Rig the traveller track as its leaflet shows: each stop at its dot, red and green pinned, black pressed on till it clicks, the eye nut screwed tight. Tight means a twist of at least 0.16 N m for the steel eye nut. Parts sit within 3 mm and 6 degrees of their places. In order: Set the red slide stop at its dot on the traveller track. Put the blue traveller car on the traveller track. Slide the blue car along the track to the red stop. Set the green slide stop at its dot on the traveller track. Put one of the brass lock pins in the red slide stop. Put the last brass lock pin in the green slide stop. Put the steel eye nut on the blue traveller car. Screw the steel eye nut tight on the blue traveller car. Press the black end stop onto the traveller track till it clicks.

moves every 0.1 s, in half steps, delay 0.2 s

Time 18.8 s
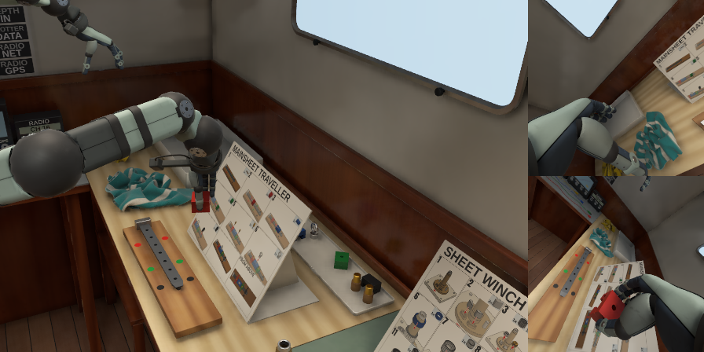C526 R472630484500600500493500600039t513514605i517565605m504565605r489559602e430576410 L397594594499600500422500437080t513510603i518411604m503411605r489410602e309541562

R492520506500514500500
R484544510500532500500
R476572516500550500500
R472592524500564498500
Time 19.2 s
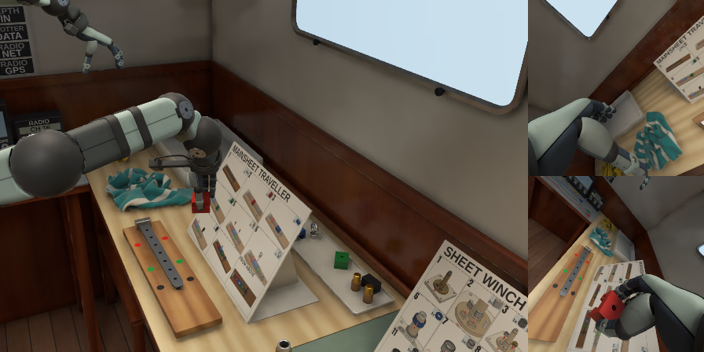C526 R472631485500600500496500600039t513514605i517565605m504565605r489559602e430577410 L398594594499600500422499437080t513510603i518411604m503411605r489410602e310542562

R470606528500572498500t501526493i500485497m500490497
R468612528500574500500t502529492i500484497m500489497r501499500
R468610526502572500500t502531490i499482496m500488497r501498500
R468608524502570498500i499482496 L496500502
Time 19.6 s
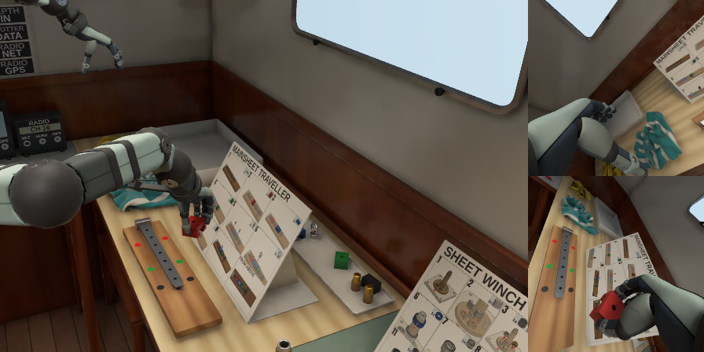C526 R467650489500600499539500592039t512514605i518565605m504565605r489559602e431586406 L397594594499600500422500437080t513510603i518411604m503411605r489410602e309542562

R470606520500562498500e545506600
R474600518500550500500t502530491r501500500
R482592514502534500500t502529491i499483496
R490582508502522498500t502527492i499484496m500489497
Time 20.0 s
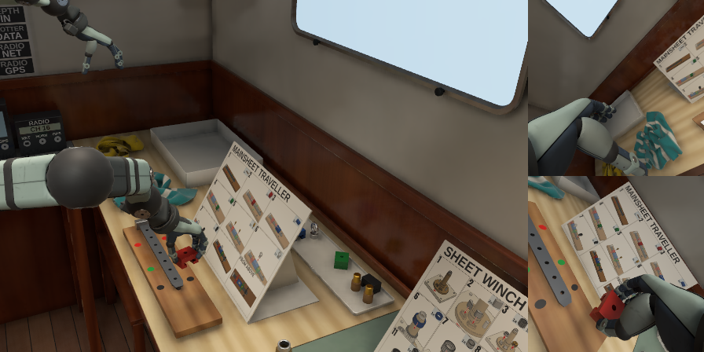C526 R462671494500600500575500566038t513515604i518565605m503565605r489559602e439586421 L397594594499600500422499437080t513510603i518411604m503411605r489410602e309542562

R494570502500512500500t502525493i499485497
R496552500i499486497m500490497
R496528498t501524494
Rt501520495i499488498m500491498
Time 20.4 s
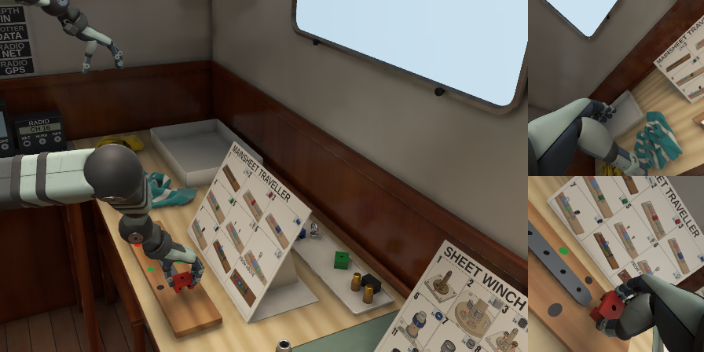C526 R459692496500600500589500546038t513514605i518565605m503565605r490559602e444593436 L397594594499600500422499437080t513510603i518411604m503411605r489410602e309542562

Rt501517496i500490498m500492498
hold
Rt501520496i500489498
Rt501524495i499487498m500491498
Rt502527493i499485497m500490497
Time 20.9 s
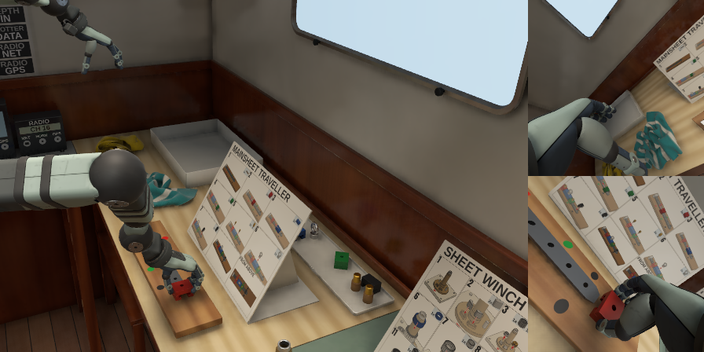C526 R458695496500600500589500546039t513514604i518565605m503565605r490559602e445595438 L397594594499600500422500437080t513510603i518411604m503411605r489410602e309542562

R500498498m500489497r500499500
Ri499484497
R498498498
hold
hold
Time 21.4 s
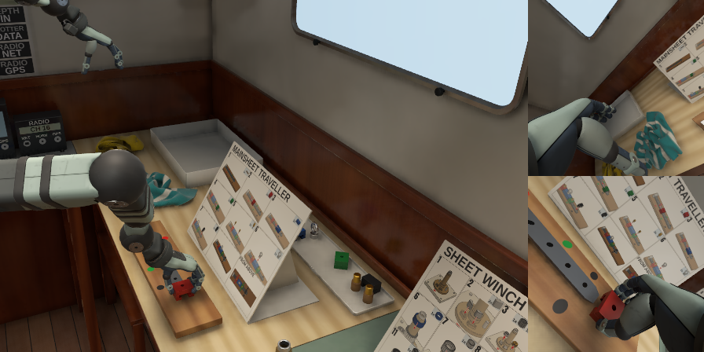C526 R459695496500600500589500546039t513514604i518565605m503565605r489559602e445595437 L397594594499600500422499437080t513510603i518411604m503411605r489410602e309542562

R498500500t501525493i500486497m500490497r501501500
R500502500
R502504498
R500506498t501524494r501499500
R498506498
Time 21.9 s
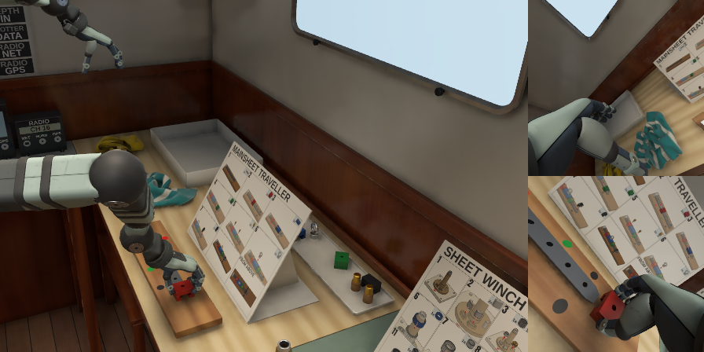C526 R459696496500600500589500546039t513514604i518565605m503566605r489559602e445596437 L397594594499600500422499437080t513510603i518411604m503411605r489410602e309542562

R498506500
R498508500
R498508498
R498498498t502528492i499485497
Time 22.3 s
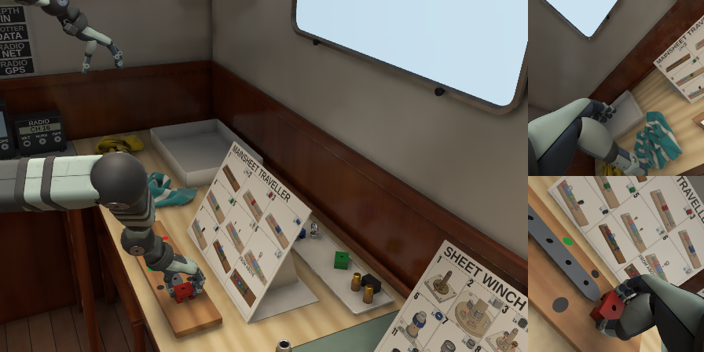C526 R459697496500600500589500546039t512514604i518565605m503565605r490559602e445597438 L397594594499600500422499437080t513510603i518411604m503411605r489410602e309542562

hold
hold
R498498500
hold
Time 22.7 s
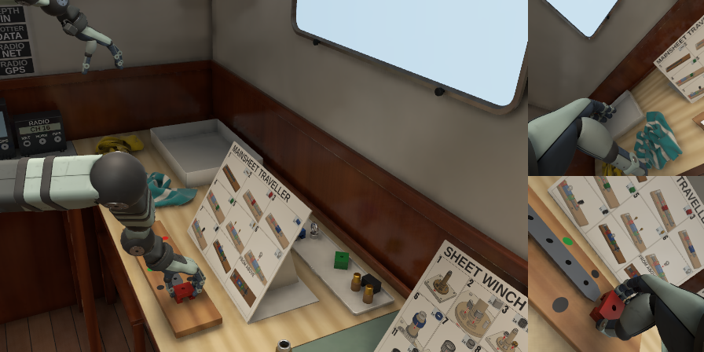C526 R459697496500600500589500546038t512514604i518565605m503565605r490559602e445597438 L397594594499600500422499437080t513510603i518411604m503411605r489410602e309542562

hold
R490498514
R480498532
R470498552
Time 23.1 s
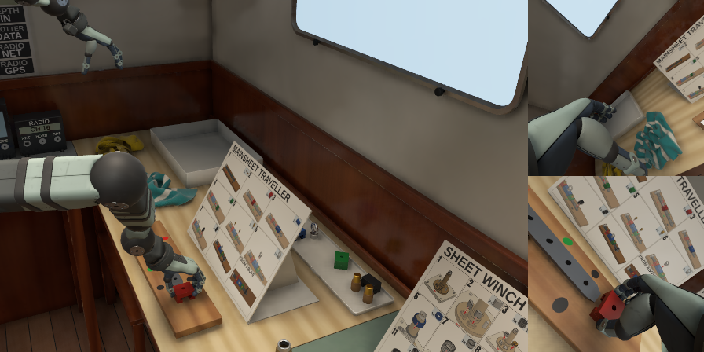C526 R459697496500600500589500546038t513514604i518565605m503565605r490559602e445596438 L397594594499600500422499437080t513510603i518411604m503411605r489410602e309542562

R461498568
R451498586
R447496598e483516612
R445498602
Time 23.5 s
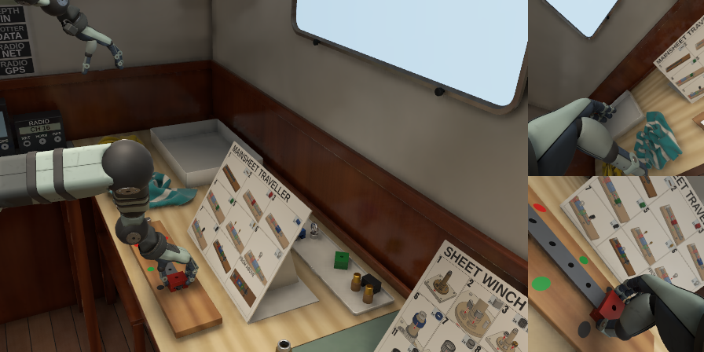C526 R454697506500600500589500546038t513514604i518565605m503565605r490559602e445597451 L397594594499600500422500437080t513510603i518411604m503411605r489410602e309542562

R445500602
R447500600
R447500598
R451500590t502524494i499486498m501490498
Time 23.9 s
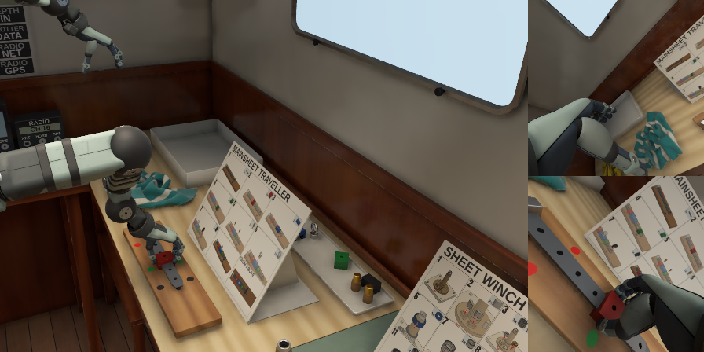C526 R441697530500600500589500546038t513514604i518565605m503565605r490559602e440600474 L397594594499600500422499437080t513510603i518411604m503411605r489410602e309542562

R459500576t502523494i499487498m501491498
R474500552
R484498532t502524494i499486498m500490498
R494498512t501523494i499487498m500491498r500501500
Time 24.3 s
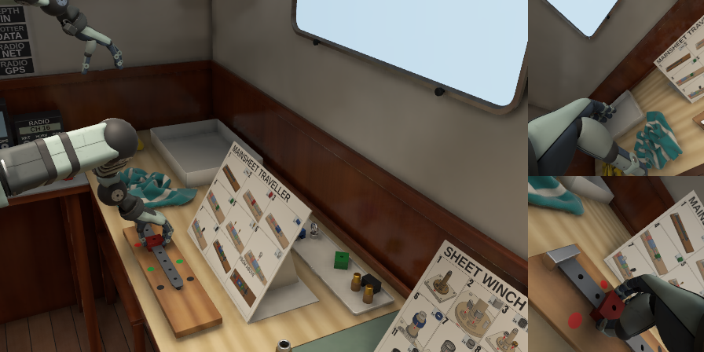C526 R432697548500600500589500546039t513514604i518565605m504566605r490559602e430603491 L397594594499600500422500437080t513510603i518411604m503411605r489410602e309542562

hold
hold
R500500498r501500500
Rt501522495
R496500504t501524494i499486497
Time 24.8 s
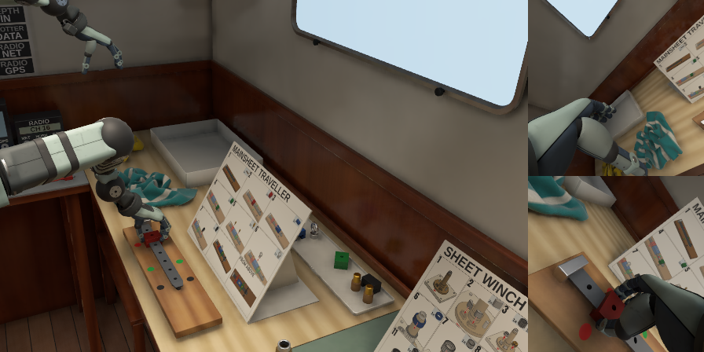C526 R430697551500600500589500546039t513514604i517565605m504566605r489559602e427604495 L397594594499600500422500437080t513510603i518411604m503411605r489410602e309542562

R494500510500500498500t501527493i499485497m500490498r501499500e494512508
R494500508t502529491i500483496m500489497
Rt501527493i500485497m500490498r501500500
Rt501525494i500486498r500501500
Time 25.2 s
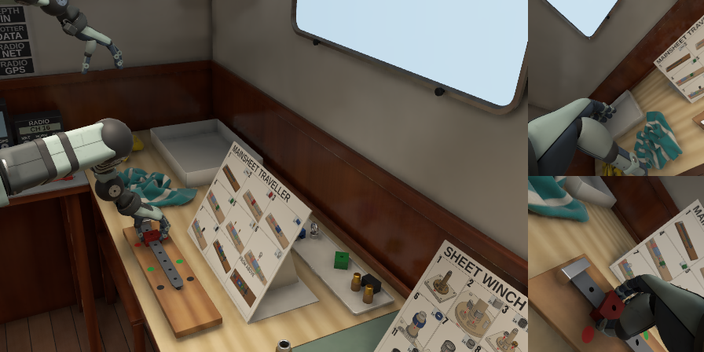C526 R430697552501600500589500546039t513514605i517565605m504565605r490559602e426605496 L397594594499600500422499437080t513510603i518411604m503411605r489410602e309541562

Rt501523494i499487498m500491498
Rt501519496i499490498m500493498
R500498498t500507499i500496499m500497499
Rt500499500i501500500m500501500
R500496498
R500492498i500501500m500501500r500501500
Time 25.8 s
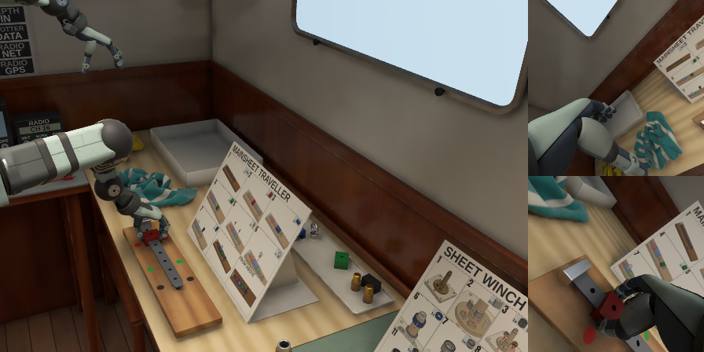C526 R430697553501600500589500546039t513514605i518566605m504566605r489559602e426605496 L397594594499600500422499437080t513510603i518411604m503411605r489410602e309541562

R500472498t500500499m500501500r500502500
R502450494502498500500t500498500i499503500m500503500r500504500
R510428480500486500500t500493500i499507500m500506500r500509500
R522412466500472500500t500491500i500509500m500509500r500513500
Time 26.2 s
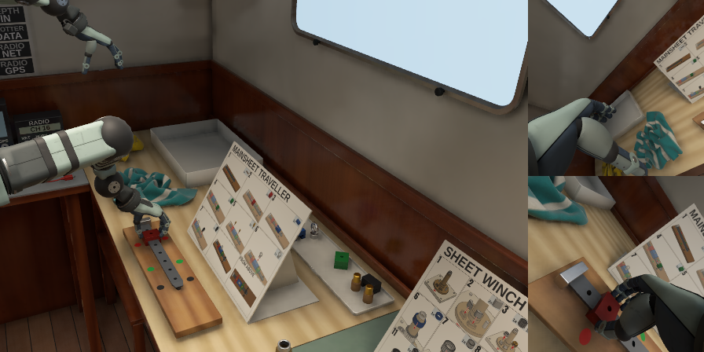C526 R430694553501600500589499547043t513512604i518567605m504567605r489561603e426603496 L397594594499600500422499437080t513510603i518411604m503411605r489410602e309541562

R536406450500456500500t500490500i500511500m500511500r500514500
R544410438500444502500t500490500i500511500m500511500r500514499e559438356
R547410430500438502500t500490500i500511500m500511500r500512499e551454334
R547410430500436502500t500490499m500510500r500510500e531468336
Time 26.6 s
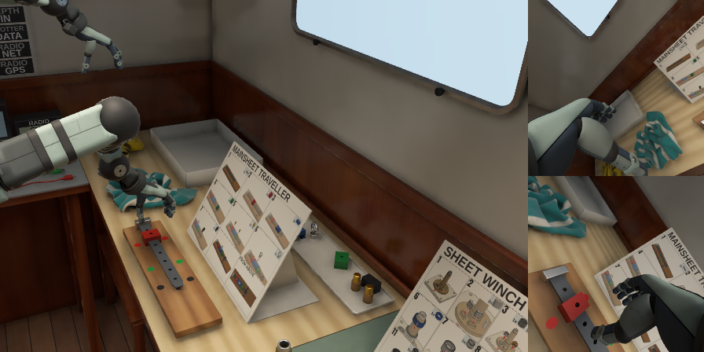C526 R435676545501600500575499566063t513502604i518578606m504578605r489575603e434589482 L397594595499600500422499437080t513510603i518411604m503411605r489410602e309541562

R549410432500434500500t500492499i500506499r500509500e513478348
R548412434500434500500e501490366
R550412434500436500500
R552410434500436500500
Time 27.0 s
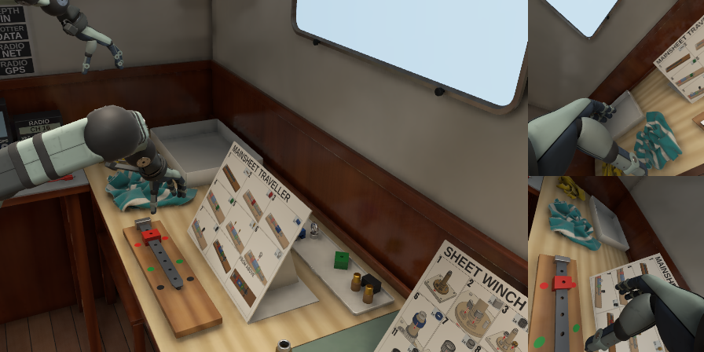C526 R446657531500600501537499593081t513491604i518588604m503589606r489588602e441580448 L397594594499600500422500437080t513510603i518411604m503411605r489410602e309542562

R552410436500436500500
R548414438498438500500
R538430448498448500500
R526448462498462500500
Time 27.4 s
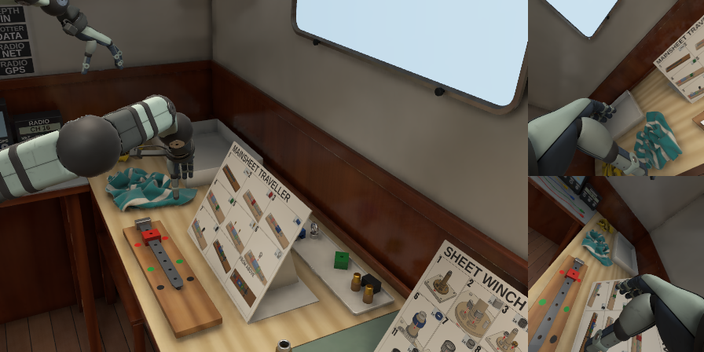C526 R457638517500600502491498600081t513490603i518588605m503589606r489590602e438578429 L397594594499600500422500437080t513510603i518411604m503411605r489410602e309542562

R512474480498480500500
R504490494
hold
hold
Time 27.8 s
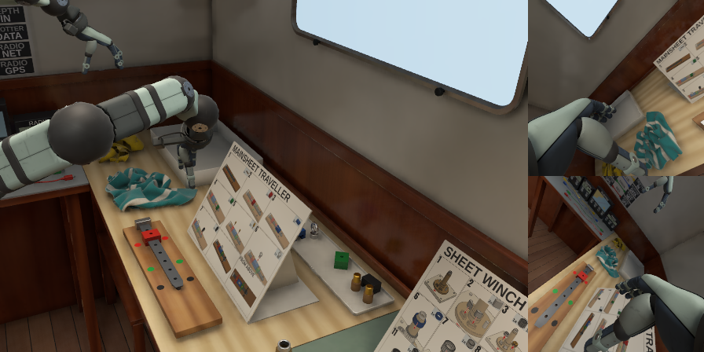C526 R463629510500600501468499595081t513490603i518588605m503589606r489590602e436573429 L397594594499600500422499437080t513510603i518411604m503411605r489410602e309542562

hold
R496498500
R494498500
R494500500
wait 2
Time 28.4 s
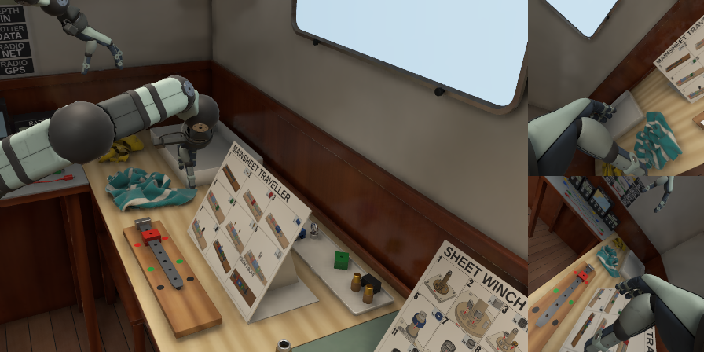C526 R463629510500600501468499595081t513490603i518588605m503589606r489590602e436573430 L397594594499600500422499437080t513510603i518411604m503411605r489410602e309542562

hold
B502499501
B507497503
B515493507
B523490511
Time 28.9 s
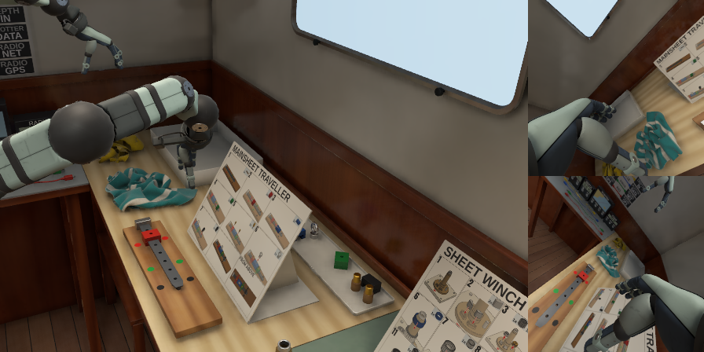C526 R463629510500600501468499595081t513490603i518588605m503589606r489590602e436573430 L397594594499600500423500437080t513510603i518411604m503411605r489410602e309542562

B530486514
B537484517
B543481520
B548479522
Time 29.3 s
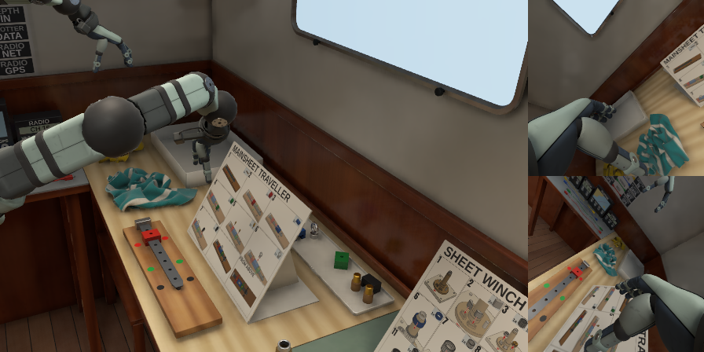C526 R472630518500600501465499594081t513490603i518588605m503589606r489590602e447573436 L404594600499600500425500434080t513510603i518411604m503411605r489410602e317542564

B551477524
B554477525
B555477526
B555477525
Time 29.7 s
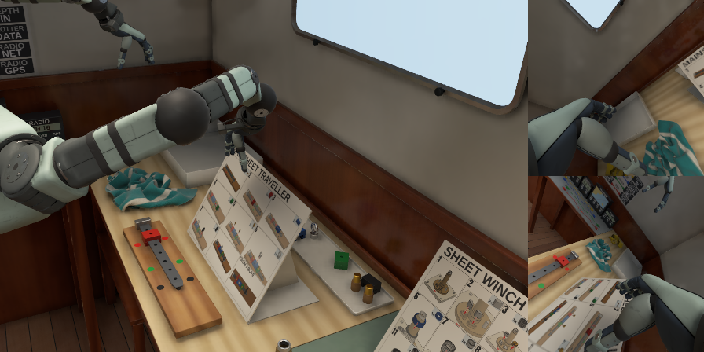C526 R491630534500600501459499591081t513490603i518588605m503589606r489590602e470573449 L418594611499600500429500429080t513510603i518411604m503411605r489410602e332542569

R494496499 B555476525
B552477524
B547479522
B543481520
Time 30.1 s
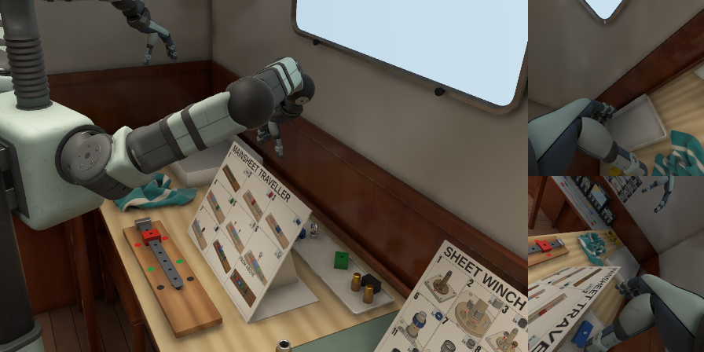C526 R511630554500600501452499588081t513490603i518588605m503589606r489590602e496573467 L432594625499600500435499424080t513510603i518411604m503411605r489410602e349542577

B537484517
B530487514
B523490511
B516493508
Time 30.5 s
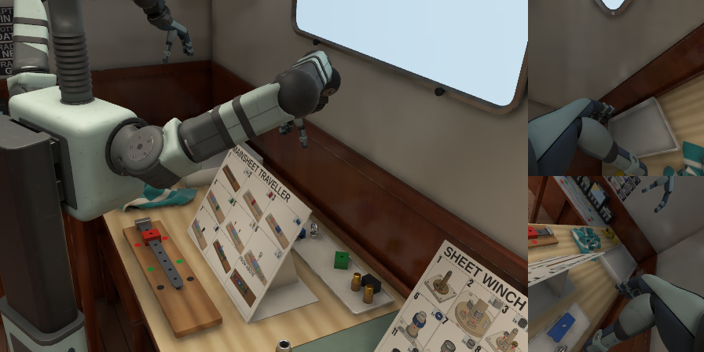C526 R525630569499600500447499585081t513490603i518588605m503589606r489590602e516573482 L442594635499600500439499421080t513510603i518411604m503411605r489410602e362542583

B508496504
hold
hold
hold
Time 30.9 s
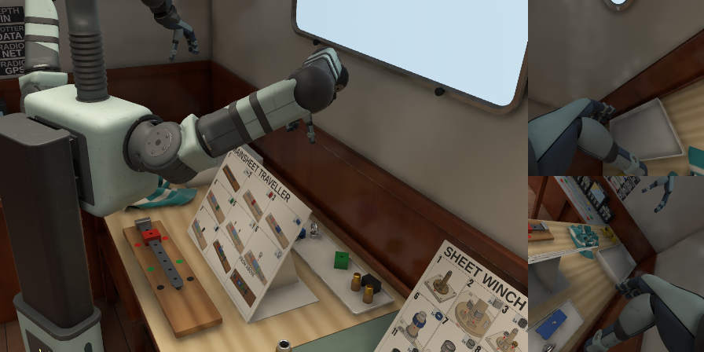C526 R529630574499600500445499584081t513490603i518588605m503589606r489590602e523573489 L445594639499600500441499419080t513510603i518411604m503411605r489410602e367542586

hold
hold
hold
hold
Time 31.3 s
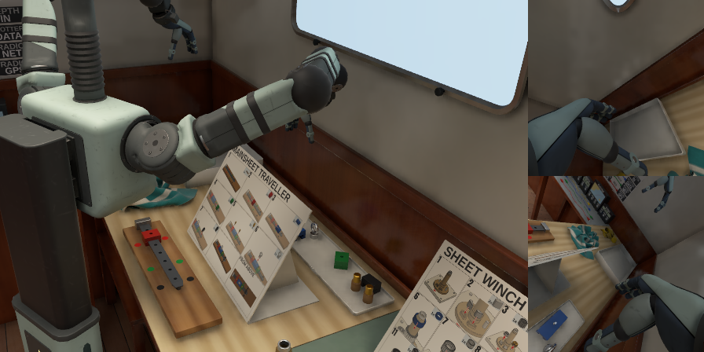C526 R529629574500600501445499584081t513490603i518588605m503589606r489590602e523573489 L444594639499600500441500419080t513510603i518411604m503411605r489410602e367542586

hold
R495524497
R496556499
R498592499
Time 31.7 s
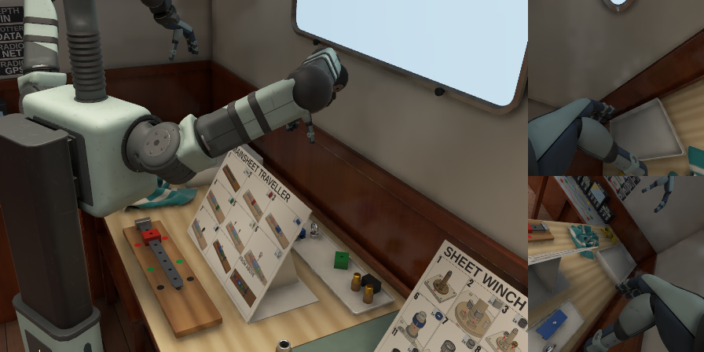C526 R529630574500600501445499584081t513490603i518588605m503589606r489590602e523573489 L445594639499600500441499419080t513510603i518411604m503411605r489410602e367542586

R498614499
R500626500
R500628500
R499624498e517562523
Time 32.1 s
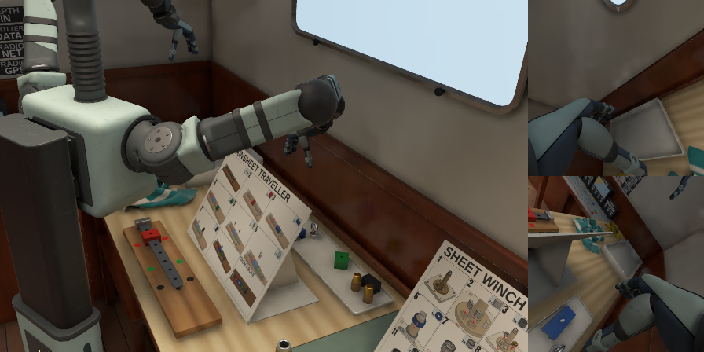C526 R529651574500600500445500584081t513490603i518588605m503589606r489590602e527580490 L445594639499600500441499419080t513510603i518411604m503411605r489410602e368542586

R495620495e514564524
R491602494501500498500e509552521
R489586495e505544520
R489570495
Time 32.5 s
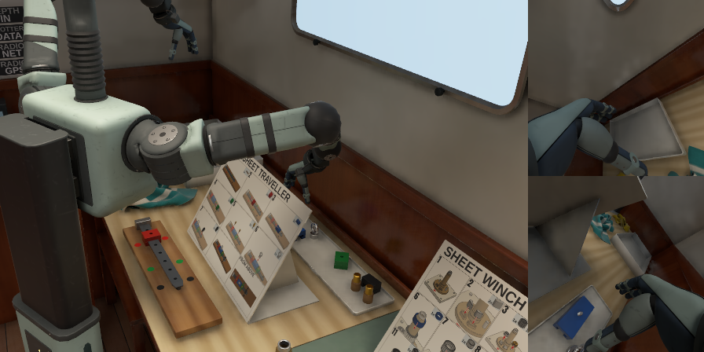C526 R529674574499600500445500584081t513490603i518588605m503589606r489590602e530593495 L445594639499600500441499419080t513510603i518411604m503411605r489410602e367542586

R489552493
R491526494
hold
hold
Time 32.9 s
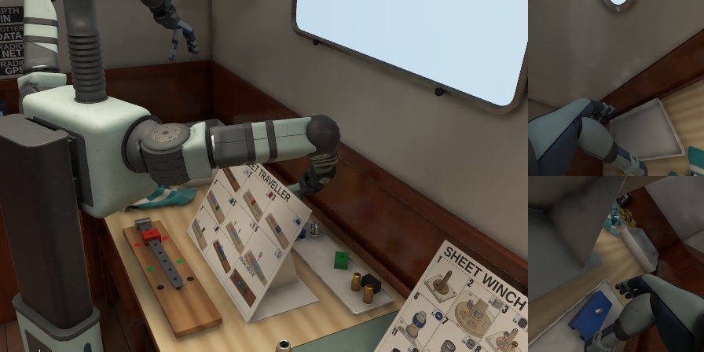C526 R527691573500600500445500584081t513490603i518588605m503589606r489590602e531600498 L445594639499600500441500419080t513510603i518411604m503411605r489410602e367542586

R498498499
R498500499
R493512502 L498500499
R490524506
R492530506500502500500
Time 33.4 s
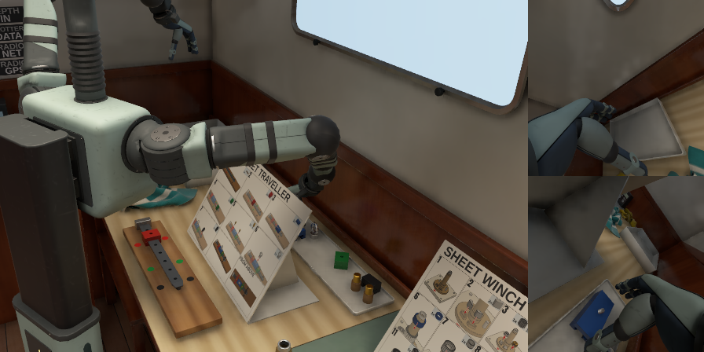C526 R527691573500600500445500584081t513489603i518588605m503589606r489590602e531601498 L445594639499600500441500419080t513510603i518411604m503411605r489410602e367542586

R495528503
R496516501
hold
R498498499
